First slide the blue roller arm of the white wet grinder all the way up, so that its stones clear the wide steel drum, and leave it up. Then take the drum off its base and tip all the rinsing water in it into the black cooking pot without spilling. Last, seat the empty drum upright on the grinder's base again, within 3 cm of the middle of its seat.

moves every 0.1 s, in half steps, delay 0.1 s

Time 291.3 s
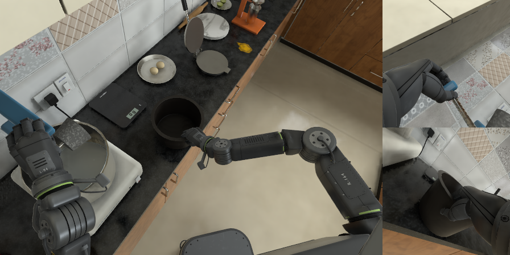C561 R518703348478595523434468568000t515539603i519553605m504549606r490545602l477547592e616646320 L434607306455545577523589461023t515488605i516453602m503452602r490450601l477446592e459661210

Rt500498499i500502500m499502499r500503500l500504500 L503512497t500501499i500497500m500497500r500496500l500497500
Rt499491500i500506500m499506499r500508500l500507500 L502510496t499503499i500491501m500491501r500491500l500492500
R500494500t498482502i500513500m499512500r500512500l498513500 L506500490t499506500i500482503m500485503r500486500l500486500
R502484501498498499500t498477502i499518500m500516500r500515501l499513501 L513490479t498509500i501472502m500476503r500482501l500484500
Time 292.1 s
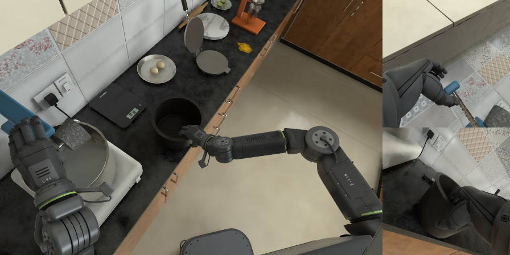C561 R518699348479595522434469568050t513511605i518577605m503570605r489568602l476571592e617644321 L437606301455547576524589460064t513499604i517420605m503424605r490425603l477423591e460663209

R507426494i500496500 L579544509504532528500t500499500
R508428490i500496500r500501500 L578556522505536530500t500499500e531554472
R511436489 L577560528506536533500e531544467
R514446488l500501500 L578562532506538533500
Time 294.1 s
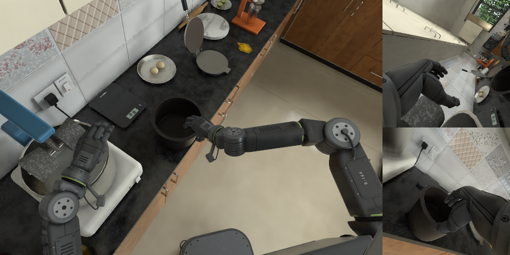C561 R520680346479595522433469568053t512507604i518572605m503572605r489572602l477575592e621631321 L456645319514561578469578445064t513499604i518423605m503423605r490422602l478424591e460662207

hold
hold
L503498499
Lt500502500i500496500m500499500
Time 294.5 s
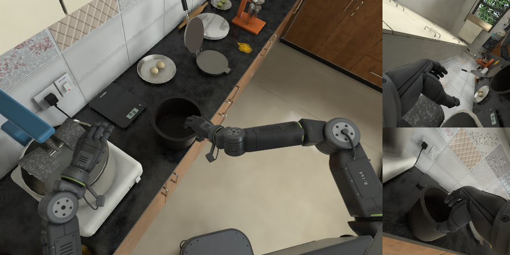C561 R521680346479595522433469568053t512507604i518572605m503572605r489572602l477575592e621631321 L455645319514561578469578445064t513499604i518423605m503423605r490422602l478424591e460662207

Lt500512498i500486496m500491498r500496499l499495498
Lt500523493i500475490m500479494r500486497l499492497
Lt499527487i500473486m500472488r500474491l498480488
Lt500521486i500480488r500473487l497476483
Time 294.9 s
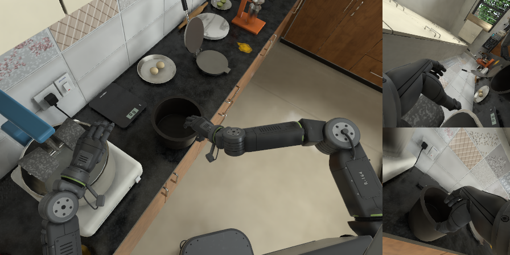C561 R520680346479595522433469568053t512507604i518572605m503572605r489572602l477575592e621631321 L455645319514561578469578445081t513510603i518410601m503414603r490417601l477422590e460662207

Lt500512491m500485491l498479482
Lr500490493l498487487
Lt500502498
hold
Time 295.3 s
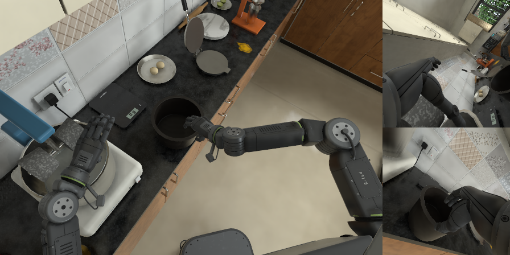C561 R520680346479595522433469568053t512507604i518572605m503572605r489572602l477575592e621631321 L455645319514561578469578445081t513531590i518390590m503390592r490391589l475397573e460662207

Rt500497500i500504499m500502500
Rt500486499i500516496m500510499r500505499l499503499
Rt500473494i500528490m500521495r500515498l499508497
Rt500468488i500531487m500529491r500526493l498521488
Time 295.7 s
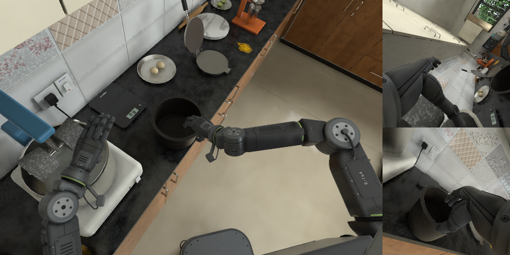C561 R520680346479595522433469568068t512499604i518582604m503578605r489575602l477576591e621631321 L455645319514561578469578445081t513531589i518390590m503389591r489389588l474395570e460662207

Rt499475487i500523488m500526489r500533487l498526481
Rt499486489r500524488
Rt501494493m500510493r500513491
Rr500504496
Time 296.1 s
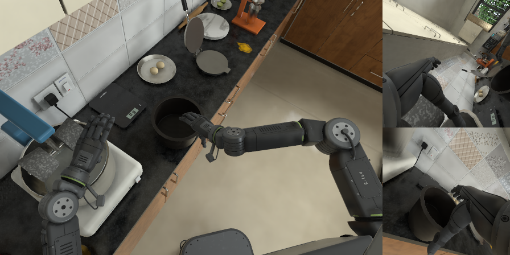C561 R520680346479595522433469568081t512471592i518609591m503605594r489607591l475599577e621631321 L455645319514561578469578445081t513531589i518390590m503389591r489389588l474395570e460662207

Rt501499499l499503496
Rl499503496 L503504497
L503514499
Rl499503496 L503528499
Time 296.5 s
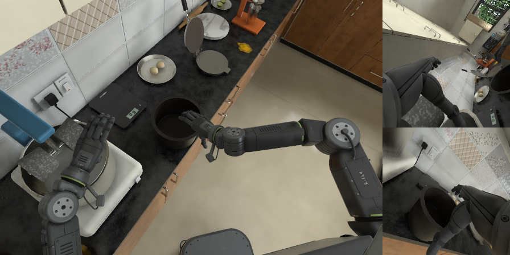C561 R520680346479595522433469568081t513469589i518610590m503610591r489611588l475602574e621631321 L455645319514561578469578445081t513531589i518390590m503389591r489389588l474395570e460663207

L503540499
Rl499503496 L507548499e509520493
L514550497e510520491
L530538495e509516489
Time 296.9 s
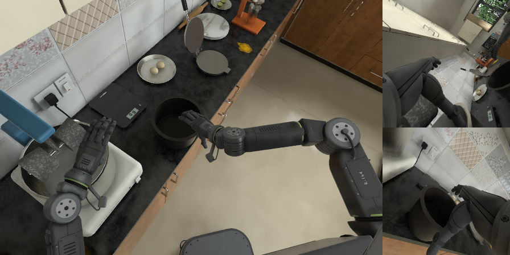C561 R520680346479595522433469568081t513469589i518610590m503611590r489611587l475603573e621631321 L455651320514561578469578445081t513531589i518390590m503389591r489389588l474395570e461665206

R503498499 L545520491498504499500
L556506491
L560500490498506499500t510501500
L555500493t512502500
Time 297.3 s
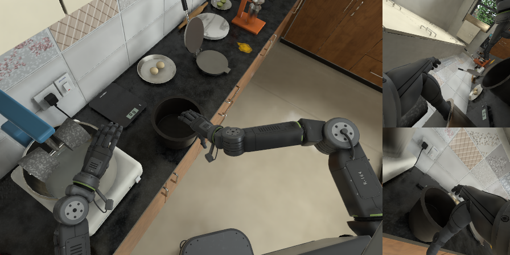C561 R520680346479595522433469568081t513469589i518610590m503611590r489611587l475604572e621631321 L460656319515561578468577445081t504530589i518390590m503389591r489389588l474395570e463667204

R505498498 L544500492501502498500t515502499
L531500493t515502499
Lt513501499
L512500496501500498500t513501499
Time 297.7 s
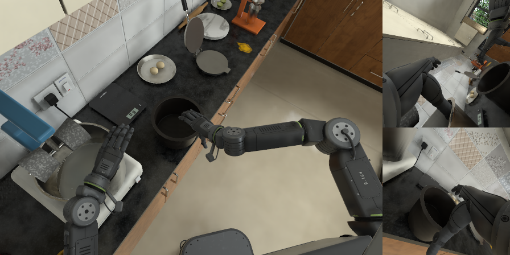C561 R520680346479595522433469568081t513469589i518610590m503611590r489611587l474604572e621631321 L467656318517562577466577446081t509531589i518390590m503389591r489389588l474395570e463667203

Lt513501499
hold
hold
L515498495t512500499
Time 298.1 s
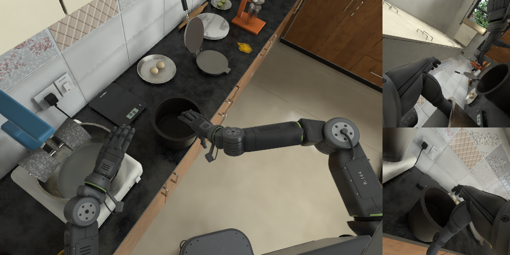C561 R520680346479595522433469568081t513469589i518610590m503611590r489611587l474604571e621631321 L467656318518562577466577446081t512531588i518390590m503389591r489389588l474395570e463668203

L519498495501498498500
L528498494501500498500t510500500
L537498494
L544498492501502498500t509500500
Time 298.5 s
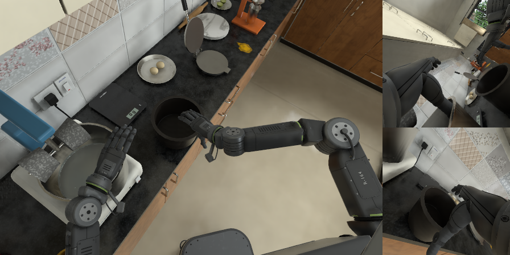C561 R520680346479595522433469568081t513469589i518610590m503611590r489611587l474604571e621631321 L468656318518561577466577446081t514532588i518390590m503389591r489389588l474395570e463668202

L549498492501502498500
L547498491501502498500
L542498492e501492492
L534498492499500497500t508500500e499490491
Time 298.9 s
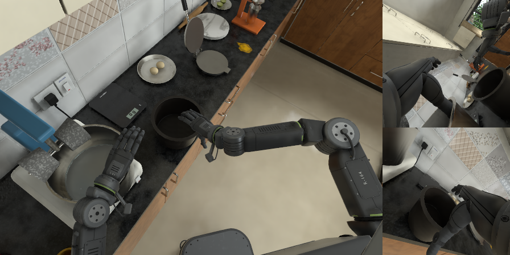C561 R520680346479595522433469568081t513469589i518610590m503611590r489611587l474604571e621631321 L475656317520561577464577447081t514531589i518390590m503389591r489389588l474395570e464668201

L526498494t507500500e500492496
L519498497501500498500t506500500e499496497
L514498497e500498500
hold
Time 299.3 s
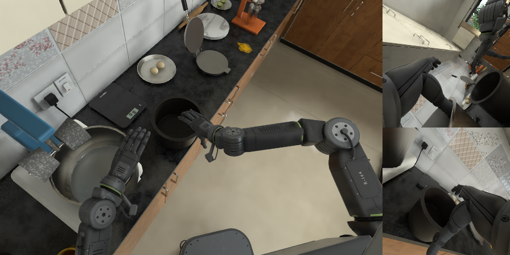C561 R520680346479595522433469568081t513469589i518610590m503611590r489611587l474605571e621631321 L478656316521561576464577448081t514531589i518390590m503389591r489389588l474395570e464667200

hold
Lt507501499
hold
R505496498499500502500 L509490499
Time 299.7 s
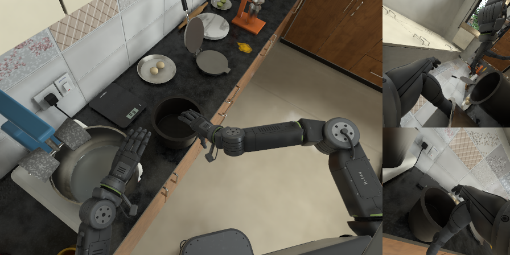C561 R520680346479595522433469568081t513469589i518610590m503611590r489611587l474605571e621631321 L478656316521561576464577448081t513531589i518390590m503389591r489389588l474395570e464667200

R505492498498500506500 L507478499
R505488498496498509500 L500458496499498497500
R504480500494496515500 L489438489499496493500
R504474500490494520500 L477438471498496484500t505500500
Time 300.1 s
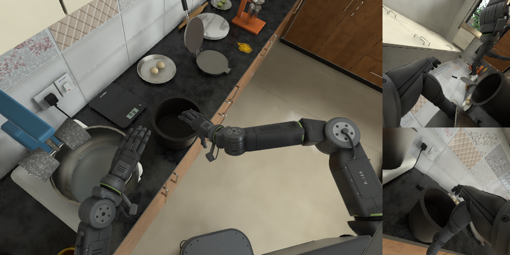C561 R520679346477595521434469568081t513469589i518610590m503611590r489611587l474605571e622631321 L478654316521561576464578448081t515532589i518390590m503389591r489389588l474395570e463666201

R503466499487494525500 L467458449497494471500t502500500
R503464499486492529500 L460482429495492459500t497499500
R502460501484490532500 L458496420493492454500t494499500e543546449
R503460503484490534500 L457500417494492452500e546540448
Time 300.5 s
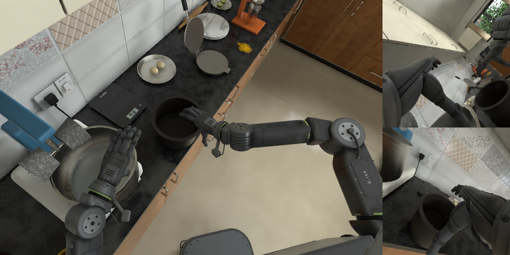C561 R520674346464592514436465568081t513469589i518610590m503611590r489611587l474605571e627633322 L474646309527559576477581446081t519532588i518390590m503389591r489389588l474395570e466668197

R503458503484490534500 L457502417494494452500t496500500
R502460501482492534500 L455504416494494452500
R497466497480492533500 L455506416494494452500
R490474492477492529500 L455506416492494451500
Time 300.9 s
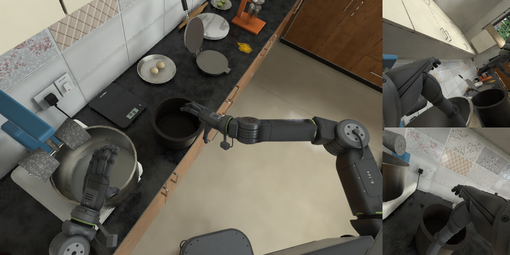C561 R519668346447585503439459568081t513469589i518610590m503611590r489611587l474605571e633636323 L466646296540552575502582442081t513531588i518390590m503389591r489389588l474395570e473675189

R483486484472492525500 L455504416492492451500e539512458
R478496480469492522500 L455502416494492452500e539512464
R472504478466494518500 L455500416494492452500e538518472
R469508476465494516500 L457502417494494452500e537524483
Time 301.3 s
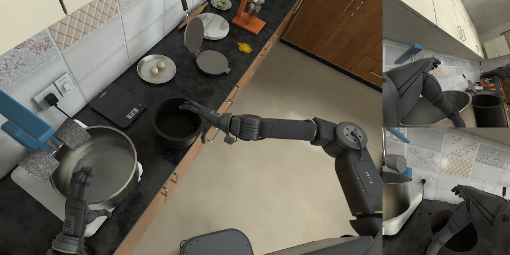C561 R516664344435575488442461572081t513469589i518610590m503611590r489611587l474605571e634640323 L458647282550543576527575440081t512531588i518390590m503389591r489389588l474395570e481678181

R467510475465494516500 L457504417494494452500e535526489
R466512473463492515500 L456506423491494453500e528516486
R466514473464492513500 L456510434489494454500e519510491
R466512473464492513500 L455518457484496454500e504500495
